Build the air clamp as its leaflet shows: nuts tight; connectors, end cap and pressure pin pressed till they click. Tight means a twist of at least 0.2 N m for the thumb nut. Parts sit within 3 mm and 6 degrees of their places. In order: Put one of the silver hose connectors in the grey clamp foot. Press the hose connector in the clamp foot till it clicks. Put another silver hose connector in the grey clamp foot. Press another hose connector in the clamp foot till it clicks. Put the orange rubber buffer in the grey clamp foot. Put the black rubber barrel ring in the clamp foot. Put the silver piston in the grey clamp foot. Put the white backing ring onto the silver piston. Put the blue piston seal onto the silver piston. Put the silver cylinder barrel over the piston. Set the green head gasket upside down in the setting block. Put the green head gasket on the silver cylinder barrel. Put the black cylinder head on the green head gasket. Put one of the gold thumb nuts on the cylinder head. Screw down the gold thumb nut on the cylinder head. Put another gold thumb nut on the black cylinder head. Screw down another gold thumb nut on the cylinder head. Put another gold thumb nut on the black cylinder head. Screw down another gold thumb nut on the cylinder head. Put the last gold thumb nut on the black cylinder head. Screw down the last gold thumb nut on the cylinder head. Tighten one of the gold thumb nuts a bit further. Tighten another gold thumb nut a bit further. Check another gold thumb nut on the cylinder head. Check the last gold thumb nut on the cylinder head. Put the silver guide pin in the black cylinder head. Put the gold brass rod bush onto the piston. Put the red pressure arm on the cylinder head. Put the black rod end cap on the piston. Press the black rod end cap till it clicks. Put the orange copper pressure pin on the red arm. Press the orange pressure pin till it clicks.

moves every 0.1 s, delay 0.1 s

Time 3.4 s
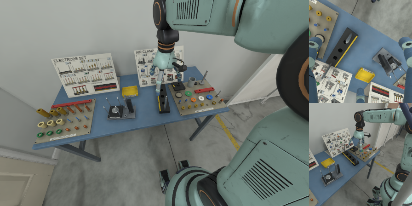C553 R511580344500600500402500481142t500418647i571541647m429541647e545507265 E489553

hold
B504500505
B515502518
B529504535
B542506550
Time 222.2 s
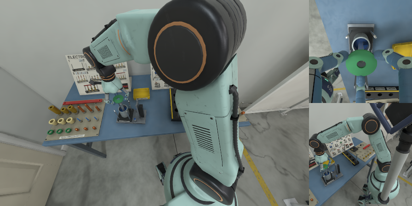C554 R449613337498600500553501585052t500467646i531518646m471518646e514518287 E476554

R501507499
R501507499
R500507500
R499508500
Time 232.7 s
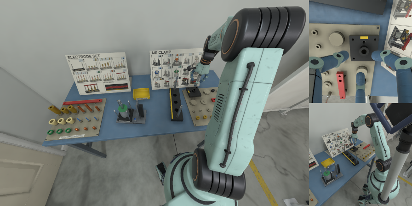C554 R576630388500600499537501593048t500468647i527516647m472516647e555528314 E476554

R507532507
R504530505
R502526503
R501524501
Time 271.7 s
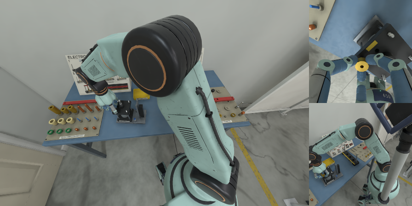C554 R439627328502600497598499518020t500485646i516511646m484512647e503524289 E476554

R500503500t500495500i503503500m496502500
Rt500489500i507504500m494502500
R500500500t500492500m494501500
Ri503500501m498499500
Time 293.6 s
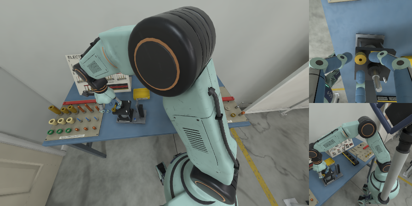C554 R440622328499600500548500588036t500474647i523513646m478513646e506522287 E476554

hold
R500500499502503498500t500505500i496498500m504498500
R500500499504506496500
R499500499506508495500t500505500i496498500m504498500
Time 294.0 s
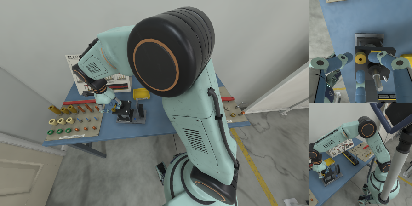C554 R440622328501600502551498586031t500477647i521512647m479512646e506522287 E476554

R498500499507509494500t500505500i496498500m504497500
R498501499508509494500t500505500i496498500m504497500
R499501499508510494500t500505500i496498500m504497500
R499501498508510494500t500505500i496498500m504498500
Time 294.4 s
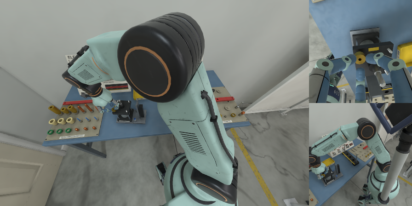C554 R439623328511599512561484577020t500483647i517510647m484509647e503523285 E476554

R498501499508509494500t500505500i496498500m504498500
R498500499506507495500t500505500i496497500m504498500
R499500499504506496500t500505500i496497500m504497500
Rt500505500i496497500m504497500
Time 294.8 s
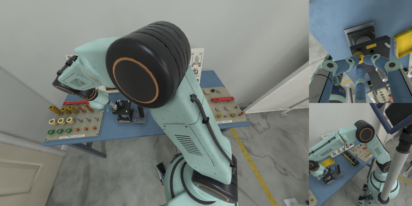C554 R439623328521596520569472567009t500490647i512507647m488507647e499525284 E476554

R500500500501501499500t500505500i495498500m505497500
Rt500504500i495498500m505498500
Ri495497500m505497500
Rt500504498i496497498m504497498
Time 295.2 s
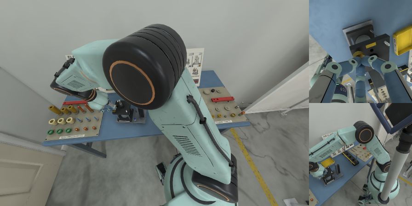C554 R439623328522595521570470565001t500494648i508505648m492505648e497526284 E476554

R500501500t500510494i488493492m512493492
R501502500t500515492i483490488m517490488
Rt500518489i479487484m522487484
hold
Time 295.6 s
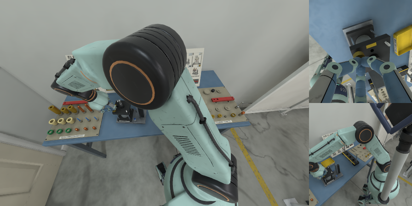C554 R439623328522595521570470565000t500495647i506504647m494504647e497526284 E476554

hold
R499501500
R499502499
R499502499
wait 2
R498501502
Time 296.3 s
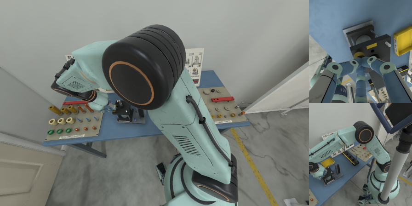C554 R439623328522595521570470565000t500496646i506505647m495505647e497526284 E476554

R498501504
R499501506
R501501507i480487485
R502501506
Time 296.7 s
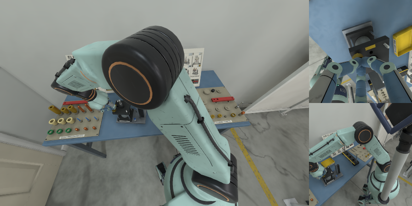C554 R438623329522595521570470565000t500496646i506505647m495505647e496527285 E476554

R503501505
R505501503
R507501501
R508501499
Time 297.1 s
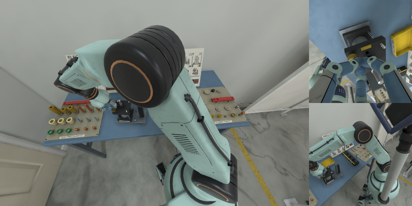C554 R440623331522595520570470565000t500496646i506505647m495505647e497526285 E476554

R507502498
R505502497
R504502495
R502502493
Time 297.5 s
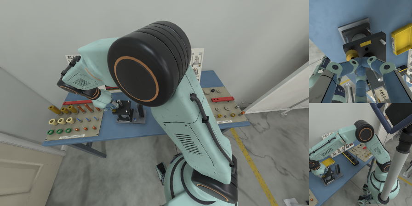C554 R442623330522595521570470565000t500496646i506505647m495505647e499525285 E476554

R499502492
R497502493
R495502494
R494502496
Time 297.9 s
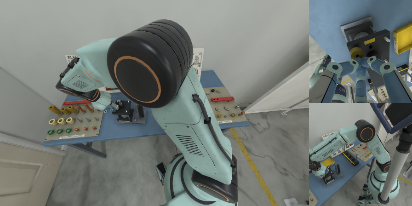C554 R442624328522595521570469565000t500496646i506505647m495505647e499524284 E476554

R494502498
R494502500
R494502502
R495502504
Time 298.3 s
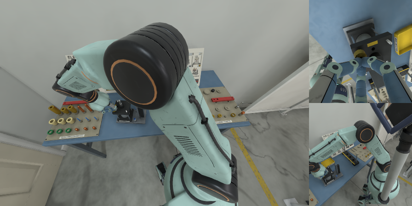C554 R440624327522595521570469565000t500496646i506505647m495505647e497525284 E476554

R496502506
R498502507
R500501507
R502501506
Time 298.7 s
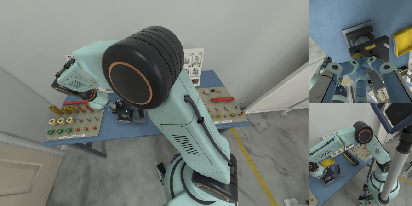C554 R439624329522595520570470565000t500496646i506505647m495505647e496527285 E476554

R503501505
R505501503
R506502501
R507502499
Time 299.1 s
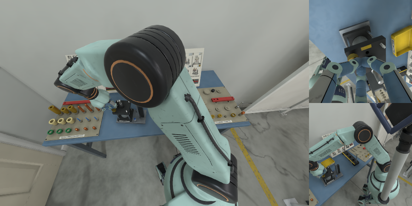C554 R440624331522595521570470565000t500496646i506505647m495505647e498526285 E476554

R508502498
R506502496
R504502494
R502502493
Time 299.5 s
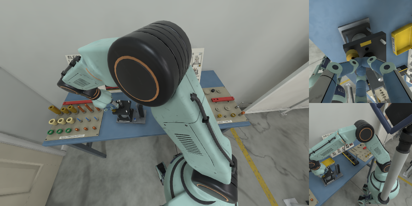C554 R443624330522595521570470565000t500496646i506505647m495505647e499525284 E476554

R500502493
R497502493
R495502494
R493502496
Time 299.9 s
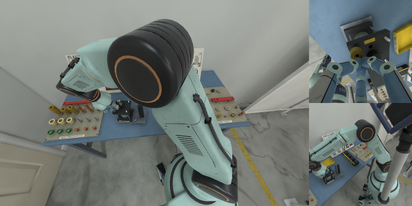C554 R442624328522595521570469565000t500496646i506505647m495505647e499524284 E476554

R493501499
R493501501
R494501502
hold
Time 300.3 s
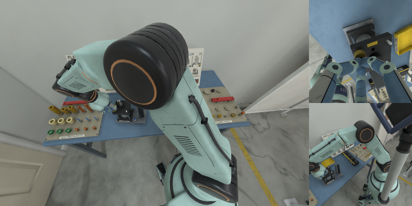C554 R440624327522595521570469565000t500496646i506505647m495505647e497525284 E476554

R498501501
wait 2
R499503500
R499504500
R498504503
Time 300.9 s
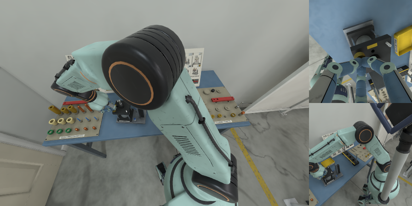C554 R439624327522595521570470565000t500497646i506505647m495505647e497526284 E476554

R497504505
R498504507t500516491i481487486m520487485
R500504508t500515491i480487485m520486485
R503504508t500516491i480486485
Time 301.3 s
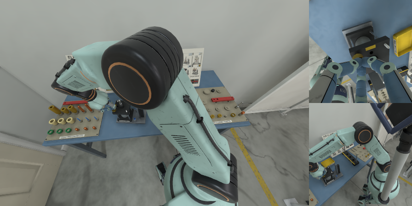C554 R438624329522595520570470565000t500497646i506505647m495505647e496527285 E476554

R505505507
R506505505i480487485
R508505503t500515491
R509505501t500516491
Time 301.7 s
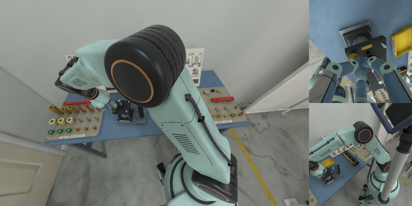C554 R440624331522595521570470565000t500496646i506505647m494505647e497526286 E476554

R508505499
R506505497
R505505495i480486485
R503505494i480486485
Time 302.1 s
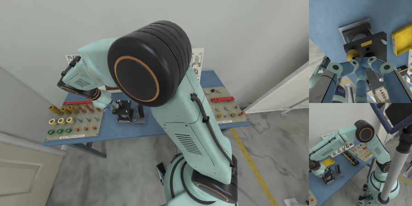C554 R442624330522595521570470565000t500497646i506506647m494506647e499525285 E476554

R501505493t500515491m521486484
R499504493
R496504494
R493504496
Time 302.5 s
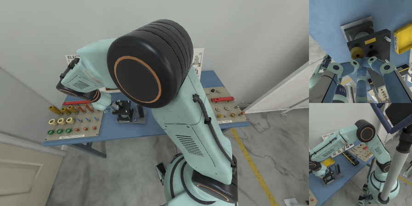C554 R442624328522595521570469565000t500498646i506506647m495506647e499524284 E476554

R491505497
R491505499
R492505502
R494505504
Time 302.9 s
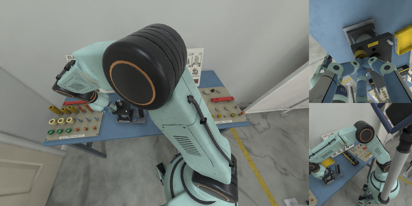C554 R439624327523595521570469565000t500498645i505507647m494507647e496526284 E476554

R494505507t500511494i484487489m517487488
R495504509t500507497i490490493m512490492
R496504511t500505498i493492495m510492494
R498505511
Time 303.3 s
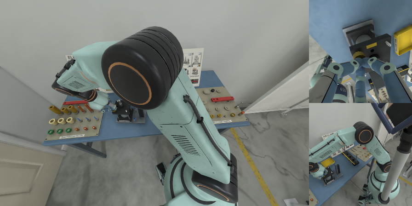C554 R439624329523595520570469565000t500497646i505507647m490505648e496527285 E476554

R501506509
R504505506t500506497m516494492
R506505505t500506497i491491494m517494492
R507505503t500507496i490490493m517494491
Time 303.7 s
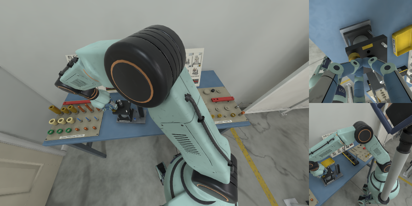C554 R440624331522595520570470565000t500498646i505507647m491503648e497526286 E476554

R507504499i489489492m516493491
R507504497t500508495i488489491m517492490
R506504495i487488490m518492489
R502504494t500509495i486487490m519491488
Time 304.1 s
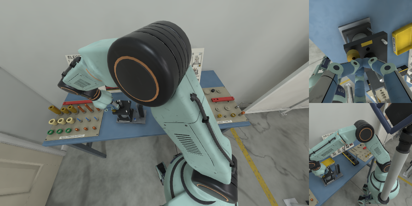C554 R443624330522595521570470565000t500498645i505508647m491503648e499525285 E476554

R499503492t500510494i485486489m520490487
R497503493t500510494i484486488m521490486
R494503494t500510494i484484487m522489485
R492502496t500510494i483483487m522488485
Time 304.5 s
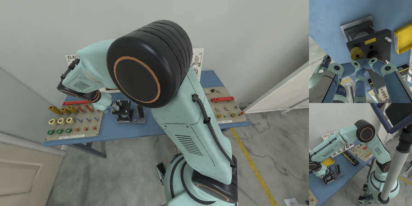C554 R443625328523595521570469565000t500501644i504509647m491504648e499525284 E476554

R491502497t500511493i482482485m523487483
R492503500m524487483
R491502501i482481485
R492502501t500509495i487482488m520489486
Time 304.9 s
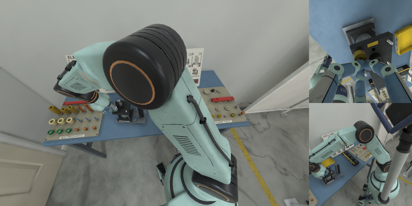C554 R440625327523595521570469565000t500501644i502512646m491504648e497526284 E476554

Rt500505498i493484493m515492491
Rt500501500i498487496m511494494
hold
R495501500i497486496
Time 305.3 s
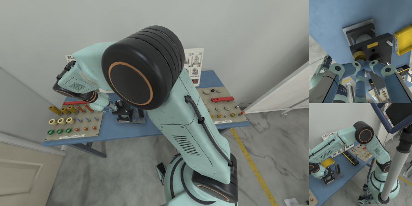C554 R440625328523595520570469565001t500502644i501513647m490506648e496526284 E476554

R496500500
R498499500t500501499m512493493
R500497500t500504498i494488494m514492492
R499495500t500506497i492488493m515492491
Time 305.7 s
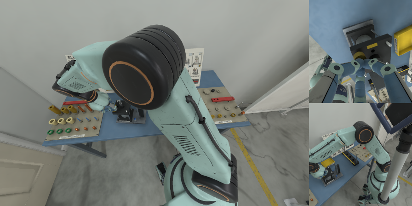C554 R440624328523595521570469565000t500499645i503509647m490505648e497526284 E476554

R499494500t500506497i493489494m514494492
R499495500i492489494m515494492
Rt500507496i491488493m516493491
Ri490487492m517492490
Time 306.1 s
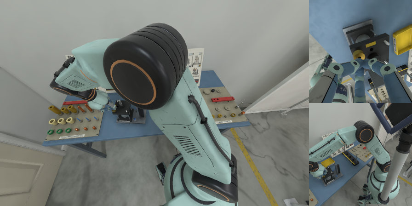C554 R439622328522595521570470565000t500498646i503509647m491503648e498525284 E476554

Rt500508495i489487491m518492489
Rt500509494i488486490m519491488
R500500500500499500500i487488490
R500500500498495501500t500502497i494493493m512496492
R501501500496491502500t500487501i508501498m498504497
R502501501495488503500t500480502i517506501m488509499
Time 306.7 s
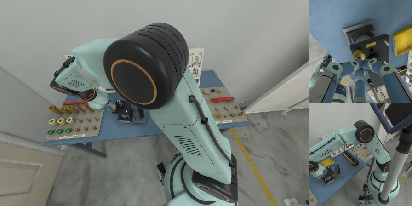C554 R439622327521596520568471568000t500497645i502509646m491503648e498525284 E476554

R501501502493485504500t500482502i517506502m487510500
R501500502492484505500t500487501i513504502m489507501
R501500502493484505500
R501501501493484504500
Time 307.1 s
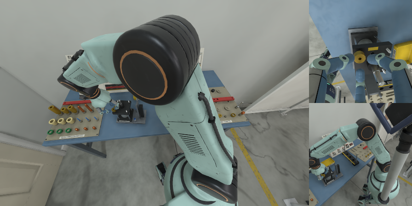C554 R439622328512598514553481583030t500477646i519513647m479512646e502523285 E476554

R500500501493484504500
R501500501493484504500
R501501502493485504500
R501504501494488503500
